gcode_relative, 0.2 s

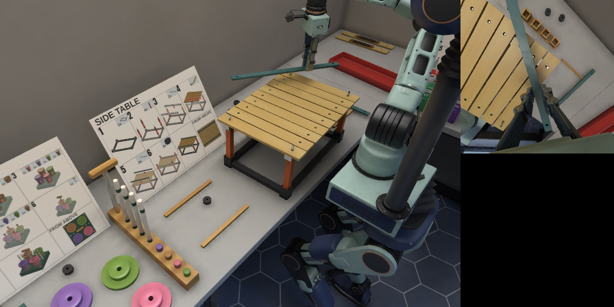R 399 -147 258, -1 -1 -100, 82 -57 0, 19. Base. Camera -172 908 880, 49 -55 -67, -75 -67 0

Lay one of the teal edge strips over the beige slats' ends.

G91 G1 X19.7 Y42.6 Z1.4 A0.4 B0.3 C14.4 S0.0
